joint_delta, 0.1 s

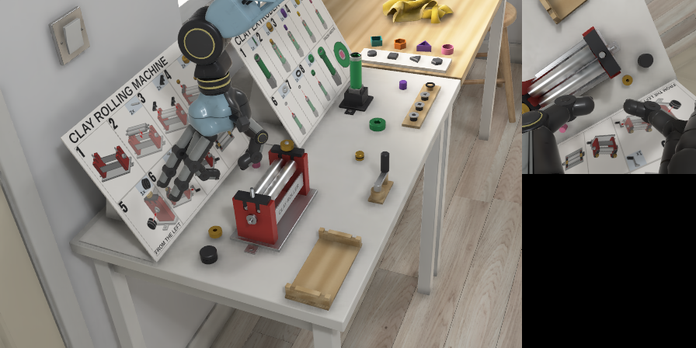R joints 18 56 8 72 -3 55 -41, 856 -163 135, -3 9 -100, 87 50 2, 40, tips 0 -33 158, 30 125 157, 0 30 160, -30 125 157. Torso joints 530. Base. Camera 706 914 917, 7 -80 -59, -100 -1 -9

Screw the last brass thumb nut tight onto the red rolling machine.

R511538548447443543313500t500500499m500500500r500499500 B500500500
